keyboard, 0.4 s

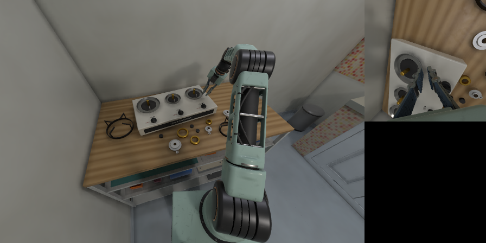R 172 515 728, -26 94 22, 76 35 -55, 15. Camera 1513, 0 75 66, 100 0 0

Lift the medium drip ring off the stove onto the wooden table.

> a11 f12 w6 e1 j1
